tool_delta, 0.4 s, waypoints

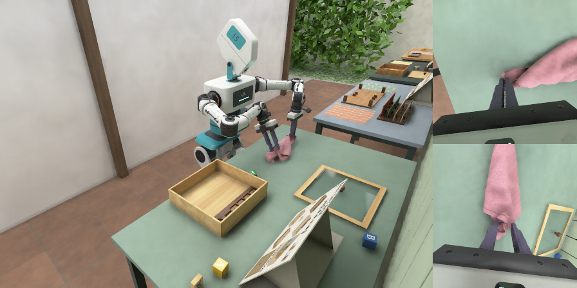R 323 743 1279, 36 88 -32, 66 -48 -57, 35. L 482 756 1476, 0 100 0, -66 0 -75, 4. Base. Camera 801, -1 48 88, 100 3 0

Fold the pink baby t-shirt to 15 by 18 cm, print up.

R490504473519500506507 L500500500500500500496 B500500500
